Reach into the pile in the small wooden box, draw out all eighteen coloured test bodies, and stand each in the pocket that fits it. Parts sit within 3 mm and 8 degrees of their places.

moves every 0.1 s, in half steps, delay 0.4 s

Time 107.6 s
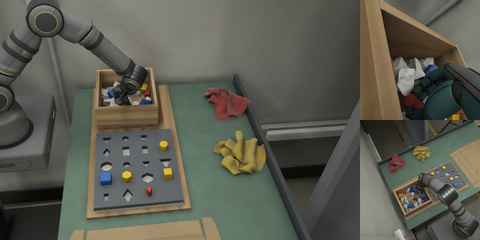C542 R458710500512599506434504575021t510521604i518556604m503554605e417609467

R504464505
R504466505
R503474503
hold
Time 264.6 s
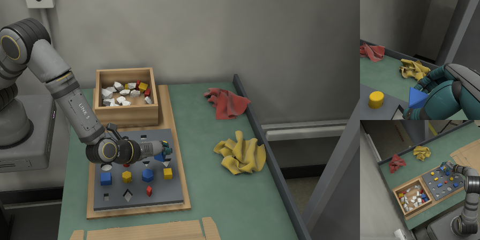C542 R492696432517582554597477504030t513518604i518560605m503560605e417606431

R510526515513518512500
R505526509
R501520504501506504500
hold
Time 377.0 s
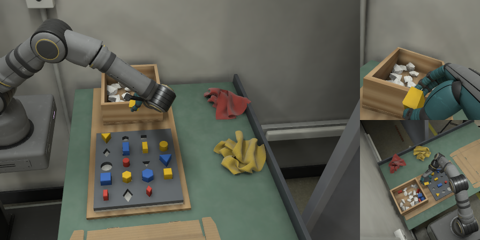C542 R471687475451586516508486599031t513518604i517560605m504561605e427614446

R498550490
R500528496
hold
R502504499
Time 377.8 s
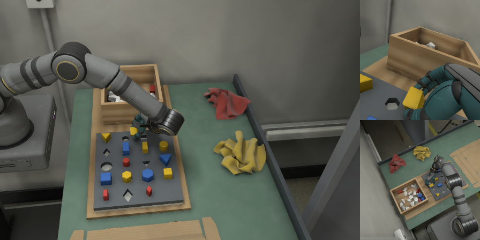C542 R472709464448586500489493599031t512517604i519560605m504561605e436629445

R498504501497502499500
R497506499
R497506499497504497500
R497506499497504497500
R498504501497504497500t502514497i499492498
R498504501
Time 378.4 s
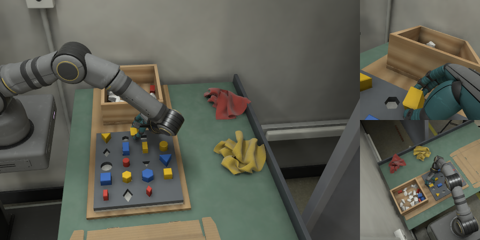C542 R472709464449586500489494599031t512517604i519560605m504561605e436629445

hold
hold
hold
hold
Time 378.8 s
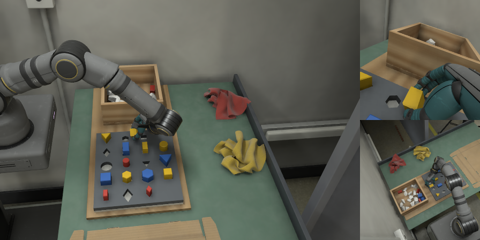C542 R471710464450587500491496600031t512517604i518560605m504561605e436628446

hold
Rt501507499i500496499m500498499
Rt499500500i500499500m500499500
Rt500499500i500501500m500501500
Rt500498500i500502500m500502500
Rt500498500i500503500m500503500
Rt500498500i500503500m500503500
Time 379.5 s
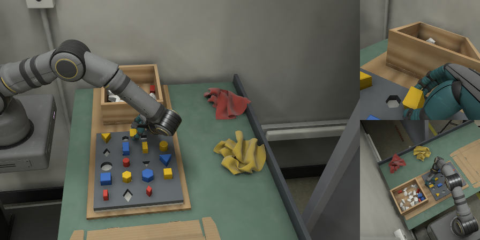C542 R471711465450587499492496600031t513517604i518560605m504561605e436628446

Rt500493500i500508500m500508500
hold
Rm500505500
hold
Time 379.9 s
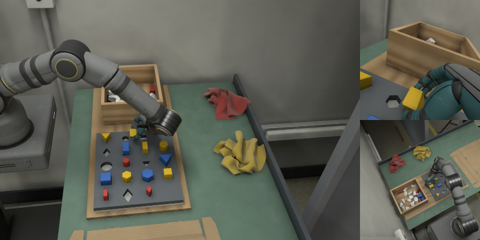C542 R471711465450587499492496600036t512515604i518563605m504563605e436628446

hold
hold
hold
hold
R501498497503512501500
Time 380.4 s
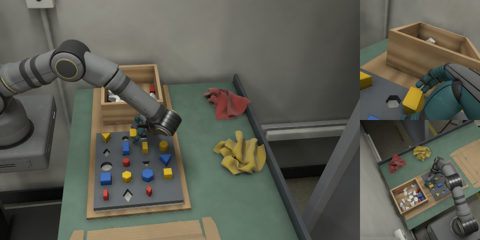C542 R471711465450587499492496600050t512508604i518570605m504570605e436628446

R500496496504526500500
R500494494507538502500
R499492492507544502500
R499492492509544501500
R500492494509544501500
R500492494509546501500
R500492494509546501500
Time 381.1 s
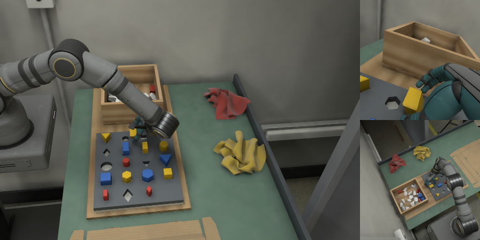C542 R471710464450586506502494600050t512508604i518571605m504570605e435626444

R497492493509546501500e476468475
R497494493509546501500
R497494493509546501500
R497496493509548501500
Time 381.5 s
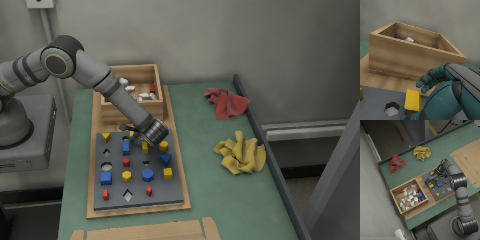C542 R471709464453586521525490596050t512508604i518571605m504570605e432622441

R498498494509548501500
R498500494507548502500
R496500495507546502500
R496502495509546501500
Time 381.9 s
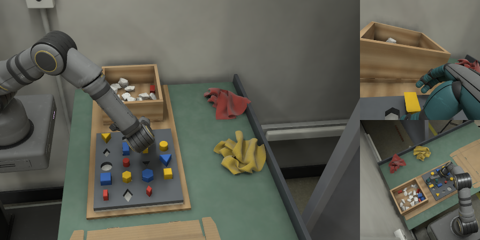C542 R471708464460584536548486586050t512508604i518571605m504570605e428617437

R494502496509546501500
R496504495509546501500
R497504497509546501500
R497504497509546501500
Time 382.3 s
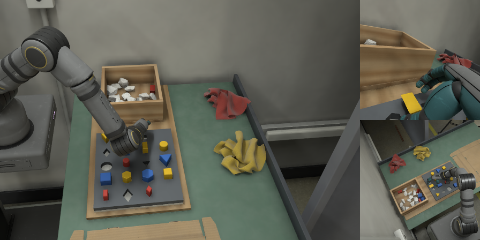C542 R471708463470582549568483571050t512508604i518571605m504570605e425613435

R495506498509546501500
R495506498509546501500
R495506498509544501500
R497506497507542502500
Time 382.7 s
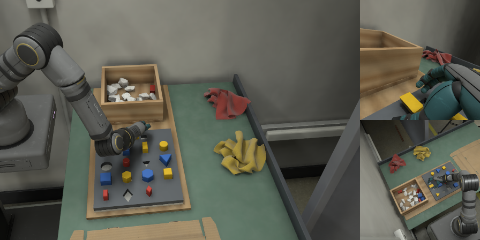C542 R471708463481579558582480554050t512508604i518571605m504570605e422611434

R499504496505530502500
hold
hold
hold
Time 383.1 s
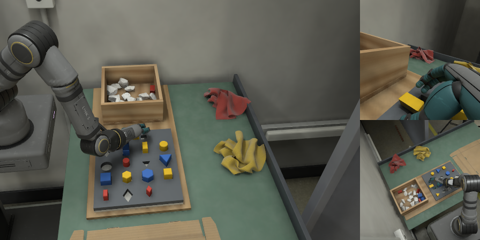C542 R471709463498576565593479528050t512508604i518571605m504570605e420609433

hold
hold
R501504497499502498500t500506500i500494500m500494500
R502506495499504498500i500489500m500489500
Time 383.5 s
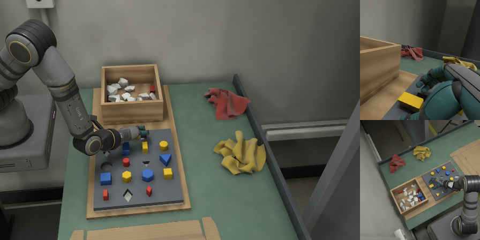C542 R471710463506574566597479515050t512508604i518571605m504570605e419608433

R502506495t500506500m500493500
R503504497t500505500i500495500m500495500
Ri500498500m500497500
Rt500504500m500498500
Rt500501500i500499500
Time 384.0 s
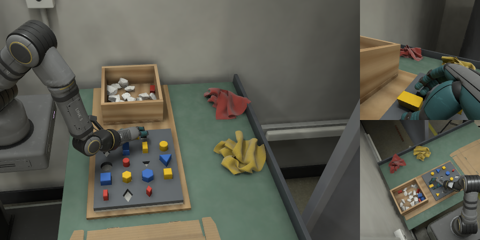C542 R471710463507575566597478514038t512513604i518563605m504563605e419609432

Rt501505499i500496499m500498499
Rt500504500i500497500m500497500
Rt500502500i500496500m500495500
Rt500499500i500497500
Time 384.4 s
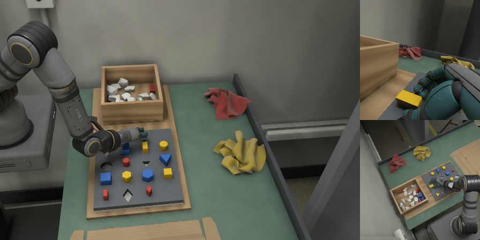C542 R471711462508575566597478514031t512516605i518560605m504560605e420609432

Ri500496500m500495500
Ri500496500m500495500
Ri500496500m500495500
Ri500496500m500495500
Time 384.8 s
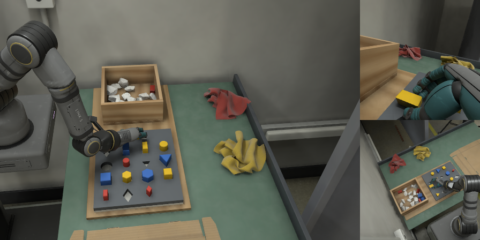C542 R471710462507575566597478514025t513519605i518556605m504556605e420609432

Ri500496500m500495500
Ri500496500m500495500
Ri500495500m499500500
Ri500495500
